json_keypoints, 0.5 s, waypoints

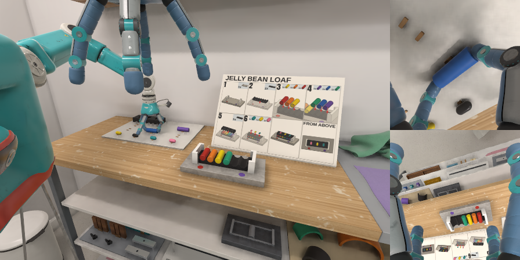R 354 -3 327, 0 0 -100, 0 100 0, 126, tips 0 -73 123, 72 0 123, 0 72 123, -72 0 123. L 303 606 27, 0 0 -100, 88 -47 0, 53, tips 0 33 123, 103 0 101, 0 -33 123, -104 0 100. Base. Camera 381 -248 348, 13 92 -37, 99 -14 -1
{"right": {"points": [354.5, -3.0, 446.8, 354.3, -76.0, 326.8, 354.3, 70.1, 326.9], "thumb": [0.0, -72.6, 123.2], "index": [72.4, 0.0, 123.3], "middle": [0.0, 72.4, 123.3], "ring": [-72.4, 0.0, 123.3]}, "left": {"points": [303.1, 605.8, 146.6, 335.0, 589.0, 26.6, 270.9, 623.1, 26.7], "thumb": [0.0, 32.8, 123.2], "index": [103.5, 0.0, 100.9], "middle": [0.0, -33.2, 123.4], "ring": [-104.0, 0.0, 100.2]}, "base": [0.0, 0.0, 0.000]}

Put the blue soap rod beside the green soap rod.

{"right": {"points": [354.3, -3.0, 446.8, 354.2, -76.0, 326.8, 354.2, 70.1, 326.9]}, "left": {"points": [303.8, 603.7, 169.9, 328.2, 589.7, 49.8, 279.1, 618.1, 49.9], "thumb": [0.0, 24.5, 120.9], "index": [103.9, 0.0, 100.6], "middle": [0.0, -21.1, 120.4], "ring": [-105.7, 0.0, 98.4]}, "base": [0.2, 0.0, 0.000]}
